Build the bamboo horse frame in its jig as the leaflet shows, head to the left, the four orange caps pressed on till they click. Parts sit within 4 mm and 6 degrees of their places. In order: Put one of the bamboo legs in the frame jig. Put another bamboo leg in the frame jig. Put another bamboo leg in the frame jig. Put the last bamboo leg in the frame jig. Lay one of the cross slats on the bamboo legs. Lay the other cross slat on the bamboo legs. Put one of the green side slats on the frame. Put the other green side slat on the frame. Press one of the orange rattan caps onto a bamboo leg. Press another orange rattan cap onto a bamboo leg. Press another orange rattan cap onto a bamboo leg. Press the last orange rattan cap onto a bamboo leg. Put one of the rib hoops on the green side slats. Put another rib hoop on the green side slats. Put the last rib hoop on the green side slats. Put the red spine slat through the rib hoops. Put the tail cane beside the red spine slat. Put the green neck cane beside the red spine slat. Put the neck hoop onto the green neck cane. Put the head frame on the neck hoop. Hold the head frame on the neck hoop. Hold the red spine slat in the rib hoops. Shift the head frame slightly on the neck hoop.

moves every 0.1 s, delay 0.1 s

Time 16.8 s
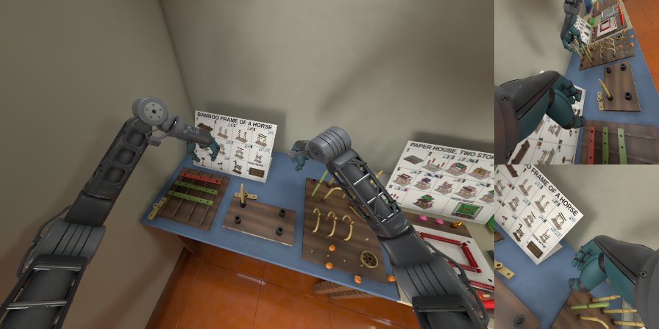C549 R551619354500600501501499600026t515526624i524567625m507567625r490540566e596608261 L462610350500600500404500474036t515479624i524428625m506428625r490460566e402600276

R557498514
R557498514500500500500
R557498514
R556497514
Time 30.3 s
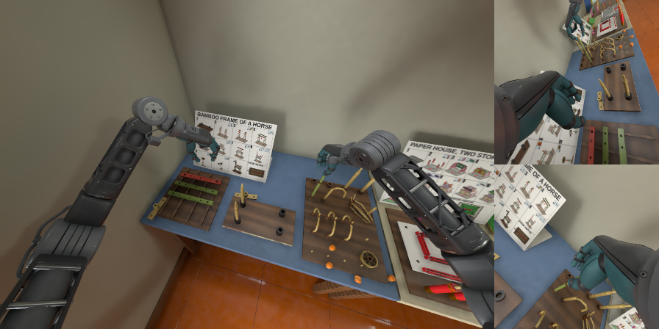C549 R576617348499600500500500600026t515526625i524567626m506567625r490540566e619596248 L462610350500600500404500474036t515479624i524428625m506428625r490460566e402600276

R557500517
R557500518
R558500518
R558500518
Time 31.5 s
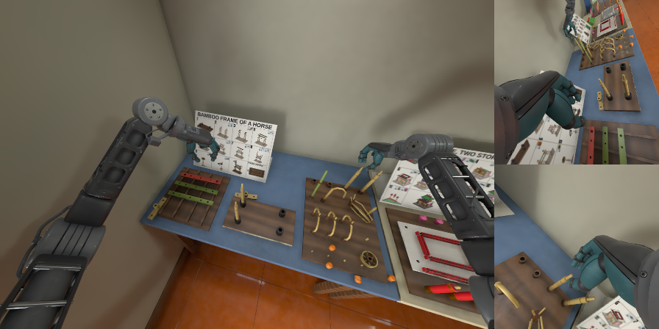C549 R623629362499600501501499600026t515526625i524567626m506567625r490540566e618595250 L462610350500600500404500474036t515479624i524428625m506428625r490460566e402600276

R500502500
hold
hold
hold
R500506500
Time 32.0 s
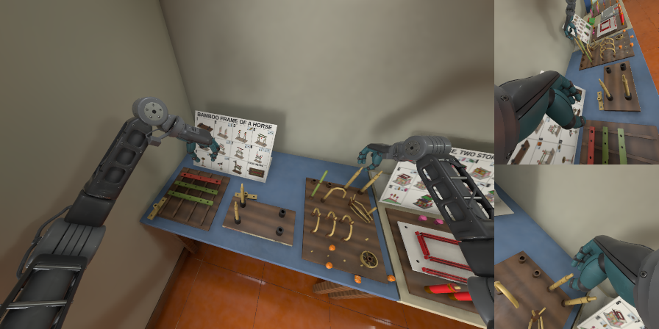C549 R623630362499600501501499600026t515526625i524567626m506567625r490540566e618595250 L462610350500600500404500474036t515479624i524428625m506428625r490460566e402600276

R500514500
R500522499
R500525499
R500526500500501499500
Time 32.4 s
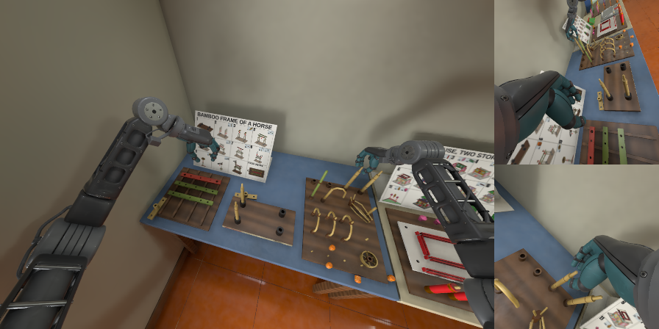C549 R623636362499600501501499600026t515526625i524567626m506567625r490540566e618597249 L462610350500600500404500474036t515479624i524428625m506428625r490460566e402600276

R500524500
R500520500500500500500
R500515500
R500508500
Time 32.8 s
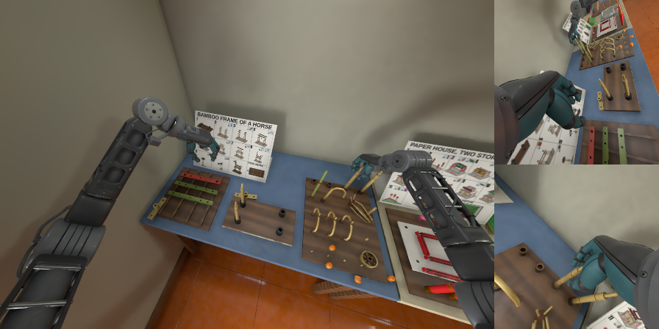C549 R623645362500600501501499600026t515526625i524567626m506567625r490540566e617600249 L462610350500600500404500474036t515479624i524428625m506428625r490460566e402600276

hold
hold
Rt500506500i500494500m500495500
R500500500
Rt500506500i500494500m500495500
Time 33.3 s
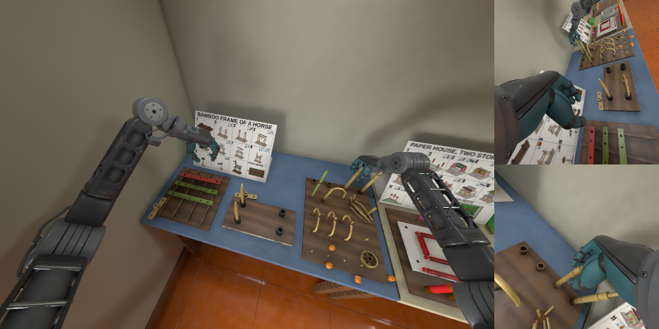C549 R623646362500600501501499600018t515530625i524563626m506564625r490540566e616601249 L462610350500600500404500474036t515479624i524428625m506428625r490460566e402600276

Rt500505500i500494500m500495500
Rt500505500i500494500m500495500
Rt500505500i500494500m500495500
Rt500505500i500493500m500495500
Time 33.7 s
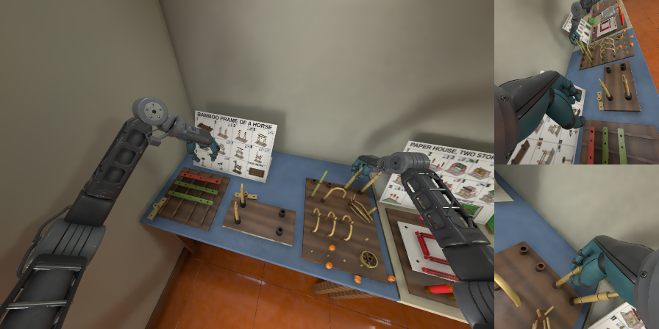C549 R623647362500600501501499600008t515535625i524557626m506559625r490540566e616601249 L462610350500600500404500474036t515479624i524428625m506428625r490460566e402600276

Rt500502499i499498499m500499499
Rt500505498i499498499m500498499r500501499
Rr500501498
Rr500500497
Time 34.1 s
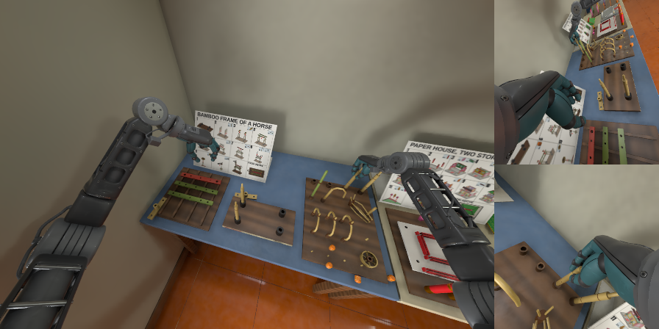C549 R623647362500600501501499600006t515536624i524555626m506559625r490541565e616601249 L462610350500600500404500474036t515479624i524428625m506428625r490460566e402600276

Rm500498499r500500497
hold
hold
R500490500
R500479500
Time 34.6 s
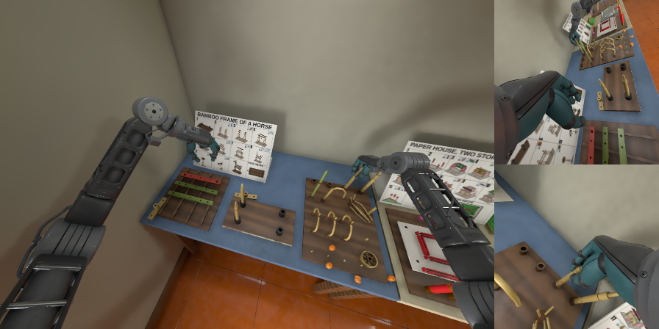C549 R623646362500600501501499600006t515536624i524555626m506559625r490541562e616601249 L462610350500600500404500474036t515479624i524428625m506428625r490460566e402600276

R497464502
R489457502e504484503
R471463504
R454477506
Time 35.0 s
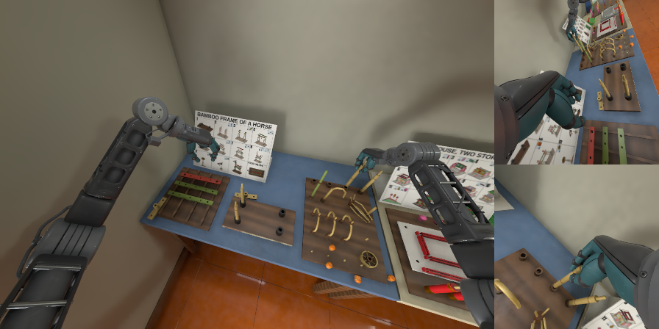C549 R620632363500600501501499600006t515536624i524555626m506559625r490541562e618596250 L462610351500600500404500474036t515479624i524428625m506428625r490460566e402600276

R442490507
R439493507
R440496505
R440496501
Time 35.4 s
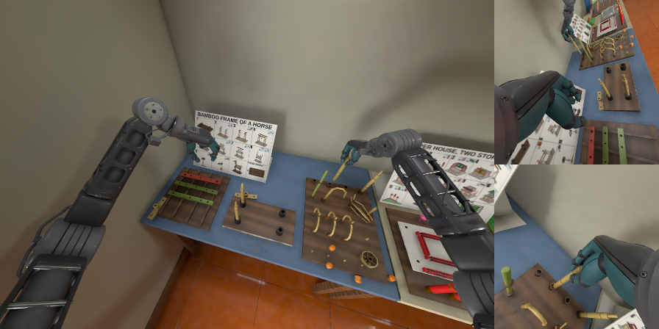C549 R597627365499600501501499600006t515536624i524555626m506559625r490541562e612597255 L462610350500600500404500474036t515479624i524428625m506428625r490460566e402600276

R441496494e489502509
R442496487e492502506
R445495479e496504502
R448496472e498507499
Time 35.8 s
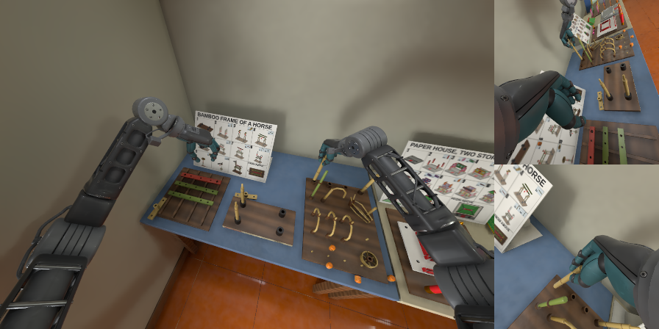C549 R577626363499600501501499600006t515536624i524555626m506559625r490541562e609598257 L462610350500600500404500474036t515479624i524428625m506428625r490460566e402600276

R453496464e502506496
R457496459
R460497455
R462497454
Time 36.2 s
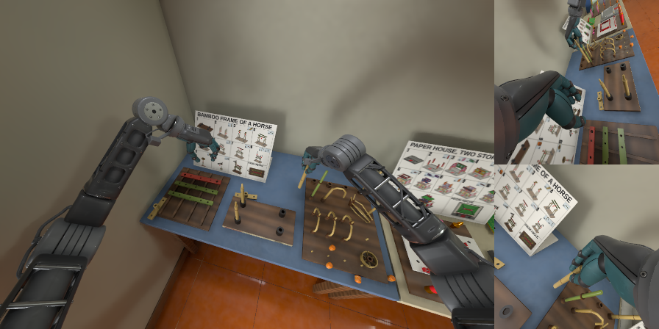C549 R555625348499600501501499600006t515536624i524555626m506559625r490541562e610601255 L462610350500600500404500474036t515479624i524428625m506428625r490460566e402600276

R464502456
R468509461
R478520473
R489526486
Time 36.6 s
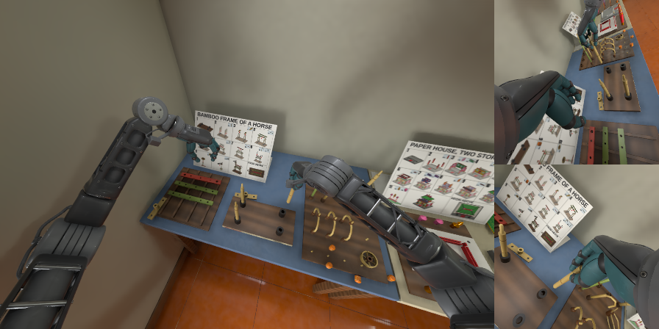C549 R541626331499600500501500600006t515536624i524555626m506559625r490541562e610606253 L462610350500600500404500474036t515479624i524428625m506428625r490460566e402600276

R497523496
R500514500
R500507501
R500503500
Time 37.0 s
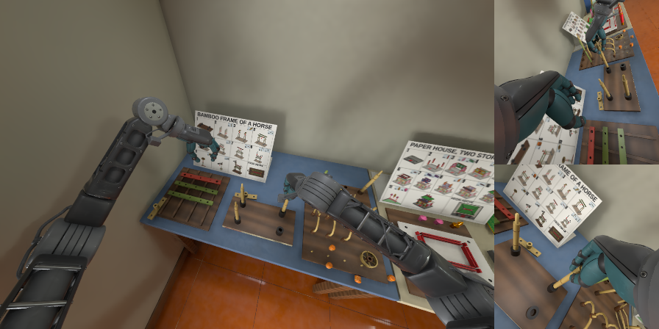C549 R539634329499600500501500600006t515536624i524555626m506559625r490541562e610608251 L462610350500600500404500474036t515479624i524428625m506428625r490460566e402600276

R500501500
hold
hold
R500501501
R501503501
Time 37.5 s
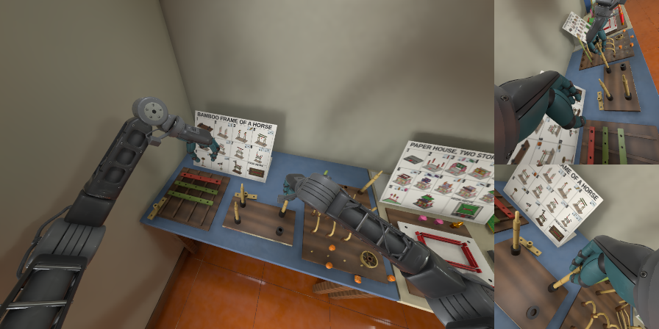C549 R539635329499600500501500600006t515536624i524555626m506559625r490541562e610609251 L462610350500600500404500474036t515479624i524428625m506428625r490460566e402600276

R500504501
R500504501
R500504501
R500504500
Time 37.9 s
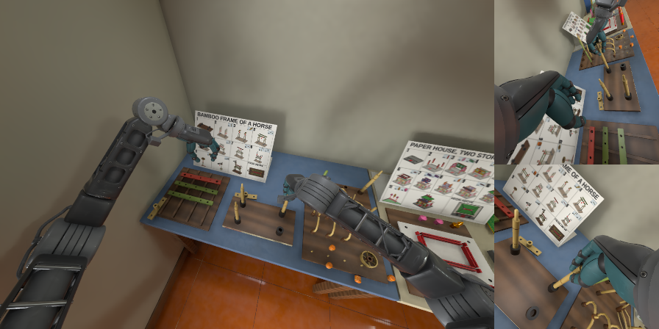C549 R539636329499600500501500600006t515536624i524555626m506559625r490541562e610609251 L462610350500600500404500474036t515479624i524428625m506428625r490460566e402600276

R500504500
R500504500
R500505499e502498499
R500506499
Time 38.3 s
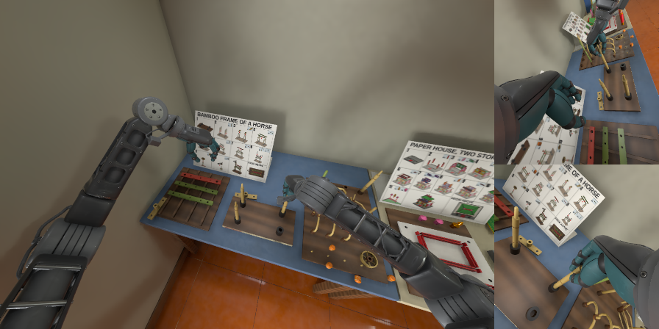C549 R539638329499600500501500600006t515536624i524555626m506559625r490541562e610609250 L462610350500600500404500474036t515479624i524428625m506428625r490460566e402600276

R500506498
R500506498
R499505498
R499505499
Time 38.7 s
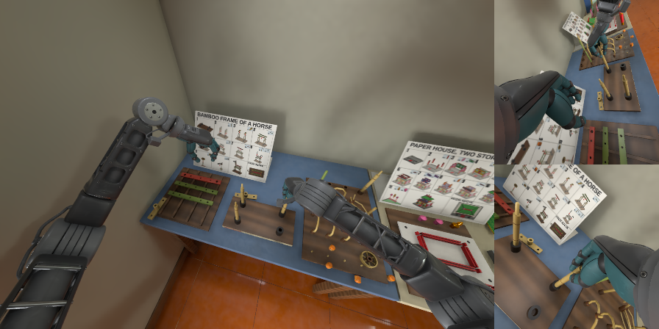C549 R539641329499600500501500600006t515536624i524555626m506559625r490541562e610610250 L462610350500600500404500474036t515479624i524428625m506428625r490460566e402600276

R499506499
R500506500
R500506500
R500506500
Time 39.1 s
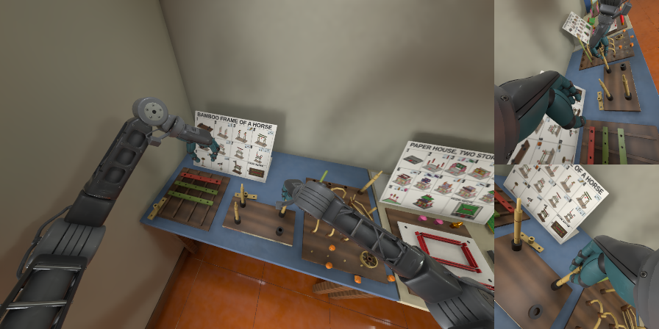C549 R539643328499600500501500600006t515536624i524555626m506559625r490541562e610611249 L462610350500600500404500474036t515479624i524428625m506428625r490460566e402600276

R500506500
R500506500
R500505500
R500504500
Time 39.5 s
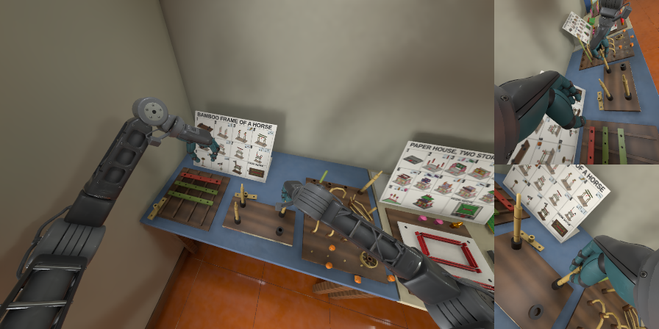C549 R539645328499600500501500600006t515536624i524555626m506559625r490541562e610612249 L462610350500600500404500474036t515479624i524428625m506428625r490460566e402600276

hold
R500500500
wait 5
R500500499t500503499r500501499
Rt500501500i500499500m500499500r500500499
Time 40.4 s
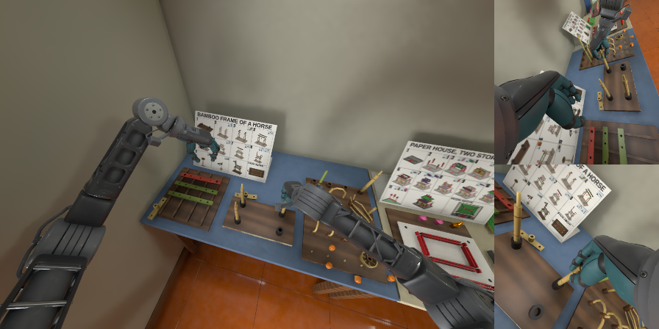C549 R539646328499600500501500600006t515536624i524555626m506559625r490541562e610612249 L462610350500600500404500474036t515479624i524428625m506428625r490460566e402600276

Rt500499500i500501500m500501500r500499500
Rt500497500i500503500m500503500r500499501
Rt500495500i500505500m500505500
Rt500491500i500512499m500510500r500500502
Rt500493500m500506500r500500503
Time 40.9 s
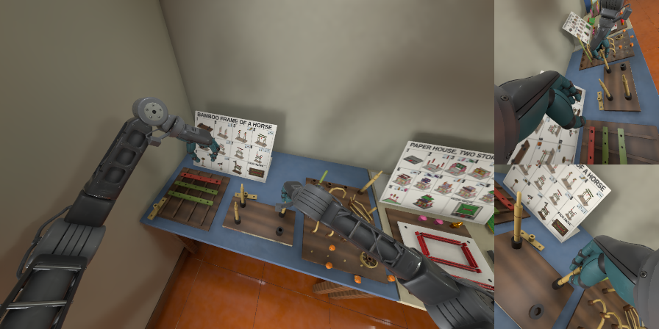C549 R539646328499600500501500600011t515533624i524558626m506561625r490540562e610612248 L462610350500600500404500474036t515479624i524428625m506428625r490460566e402600276

R500499500i500507500r500500503
hold
Rr500500502
Rr500500501
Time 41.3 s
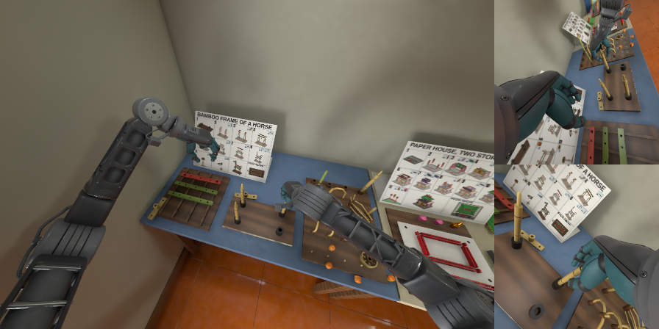C549 R539646328499600500501500600026t515526624i524568626m506568625r490540565e610612248 L462610350500600500404500474036t515479624i524428625m506428625r490460566e402600276

R500493500
R500483500
R500467501
R501455501
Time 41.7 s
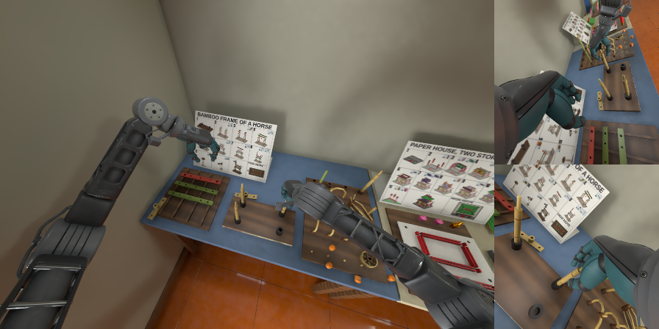C549 R539641328499600500501500600026t515526624i524568626m506567625r490540566e610610250 L462610350500600500404500474036t515479624i524428625m506428625r490460566e402600276

R509447503
R519448505
R535462510e515479497
R548480513e521484487
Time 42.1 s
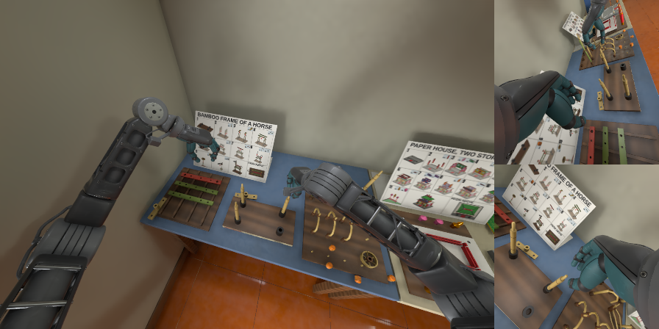C549 R544621330499600500501500600026t515526624i524568626m506567625r490540566e613602252 L462610350500600500404500474036t515479624i524428625m506428625r490460566e402600276

R557495516e524489480
R558501516e522492478
R558503517
R558504517
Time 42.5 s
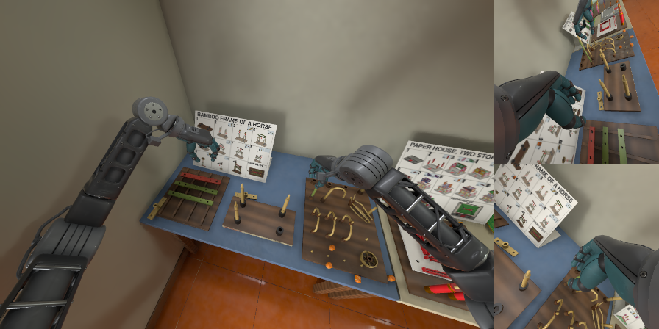C549 R563618335499600500501500600026t515526624i524568626m506567625r490540566e620599246 L462610350500600500404500474036t515479624i524428625m506428625r490460566e401600276

R559504516
R558504516
R558503516
R558504517
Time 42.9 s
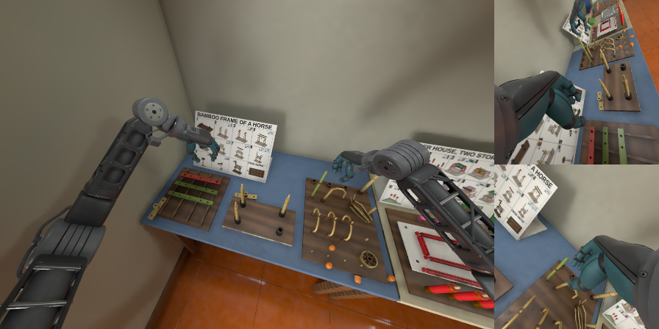C549 R587619342499600500501500600026t515526624i524568626m506567625r490540566e625597240 L462610350500600500404500474036t515479624i524428625m506428625r490460566e402600276

R558503517
R558503517
R558503516
R558503516
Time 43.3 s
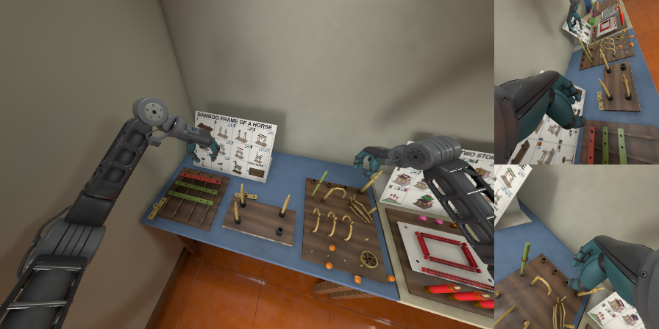C549 R610621349499600500501500600026t515526624i524568626m506567625r490540566e626595239 L462610350500600500404500474036t515479624i524428625m506428625r490460566e401600276

R557504517
R554506517500500500500
R542514513
R527522508
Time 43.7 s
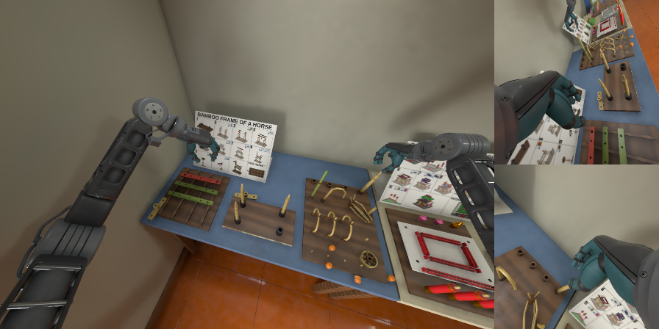C549 R634622355499600500501500600026t515526624i524568626m506567625r490540566e623593245 L462610350500600500404500474036t515479624i524428625m506428625r490460566e401600276

R513522503
R505516501
R501507500
R500503500
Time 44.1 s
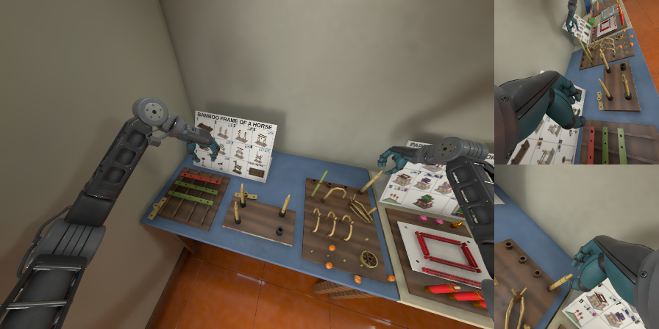C549 R641630357499600500501500600026t515526624i524568626m506567625r490540566e620594248 L462610350500600500404500474036t515479624i524428625m506428625r490460566e402600276

R500501500
hold
hold
hold
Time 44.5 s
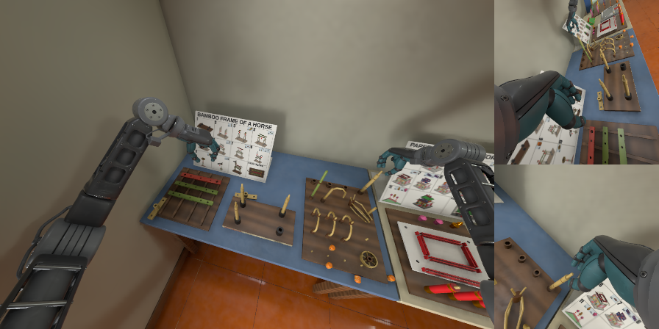C549 R641631357499600501501499600026t515526624i524568626m506567625r490540566e620594247 L462610350500600500404500474036t515479624i524428625m506428625r490460566e402600276

R500506500e502498498
R500513500e501501498
R500520500
R499524500501500500500
R499526500
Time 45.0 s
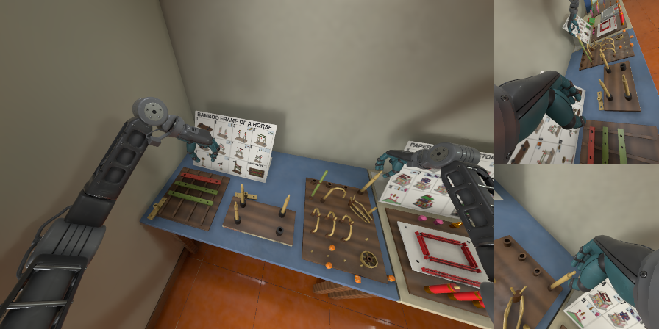C549 R641635357499600500501500600026t515526624i524568626m506567625r490540566e620595247 L462610350500600500404500474036t515479624i524428625m506428625r490460566e402600276

R499525500
R500520500
R500514500
R500507500
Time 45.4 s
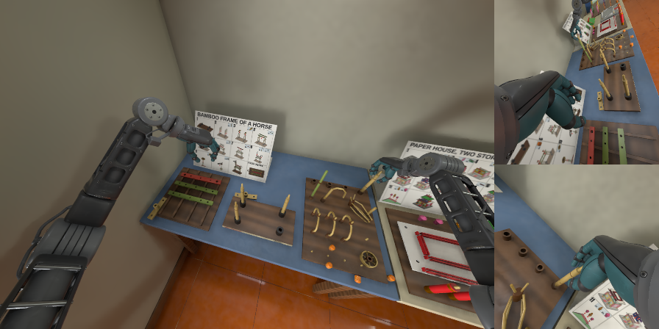C549 R641645357500600501501499600026t515526624i524568626m506567625r490540566e619599247 L462610350500600500404500474036t515479624i524428625m506428625r490460566e402600276

hold
hold
R500500500t500505500i500493500m500495500
hold
Rt500505500i500493500m500495500
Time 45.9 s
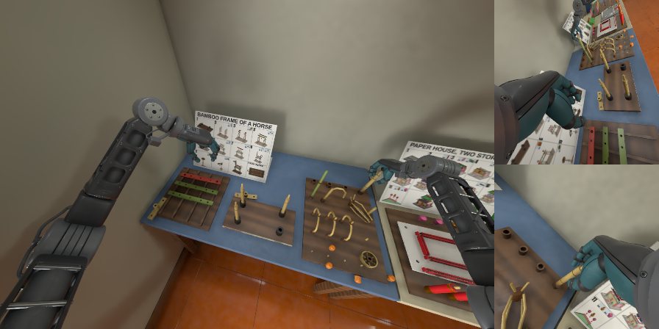C549 R641646357500600501501499600025t515527624i524567626m506567625r490540566e619599247 L462610350500600500404500474036t515479624i524428625m506428625r490460566e402600276

Rt500504500i500493499m500495500
Rt500504500i500493500m500495500
Rt500504500i500493500m500495500
Rt500505500i499494500m500495500
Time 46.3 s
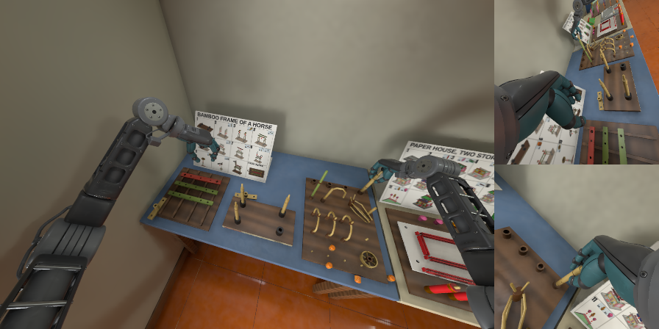C549 R641647357500600501501499600010t515533624i524557626m506560626r490540566e619599247 L462610350500600500404500474036t515479624i524428625m506428625r490460566e402600276

Rt500501500i499495499m500497500
Rt500505499i499497499m500498499r500500499
Rt500505498r500501498
Ri500499499r500500497
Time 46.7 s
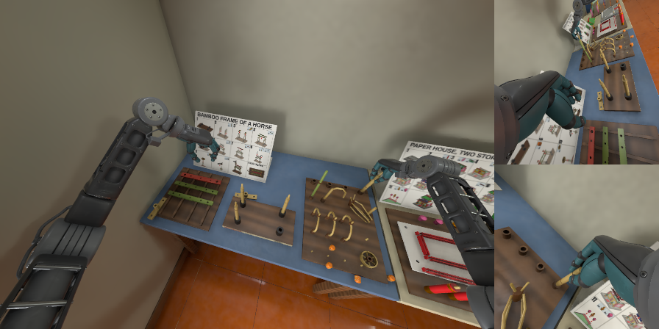C549 R641646357500600501501499600006t515533625i524553626m506557626r490540565e619599247 L462610350500600500404500474036t515479624i524428625m506428625r490460566e402600276

Rr500500497
hold
R500499500
R500491500t501504499r500501499
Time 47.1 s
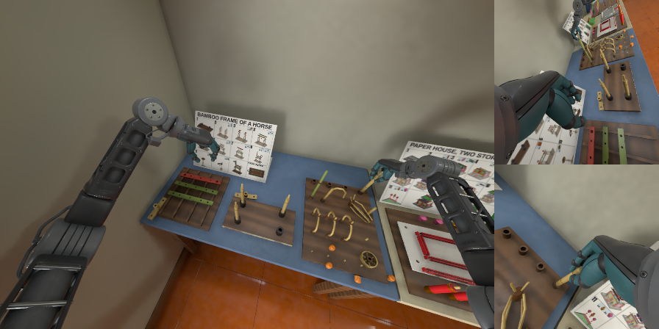C549 R641646357500600501501499600006t515534624i524553626m506558626r490540562e619599247 L462610350500600500404500474036t515479624i524428625m506428625r490460566e402600276

R500480500
R498466499
R493457495
R480460485
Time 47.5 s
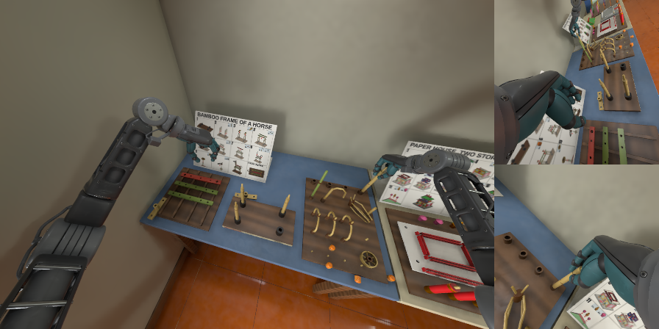C549 R640635357500600502501498600006t515534624i524553626m506558626r490541561e622596245 L462610351500600500404500474036t515479624i524428625m506428625r490460566e402600276

R467471474
R457484467
R454488465e520495466
R453490465
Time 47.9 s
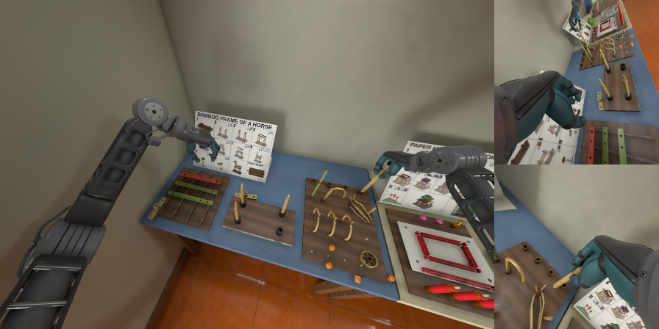C549 R627626347500600502501498600006t515534624i524553626m506558626r490541561e628596236 L462610350500600500404500474036t515479624i524428625m506428625r490460566e402600276

R453490465499500501500
R452490467
R450490469
R449489471
